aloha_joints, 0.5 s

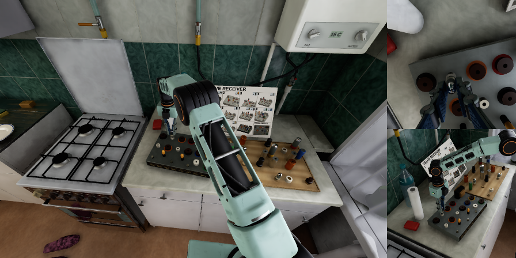R joints -31 59 -4 56 4 65 34, 603 325 106, 0 0 -100, -11 -99 0, 18. Torso joints 431. Base. Camera 2 143 711, 72 7 -69, 10 -100 0
[-0.549, 1.031, -0.074, 0.972, 0.074, 1.141, 0.586, 0.13, 0.431, 0.000, 0.000, 0.000]

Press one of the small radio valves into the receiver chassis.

[-0.549, 1.052, -0.073, 0.972, 0.075, 1.121, 0.586, 0.00, 0.431, 0.000, 0.000, 0.000]
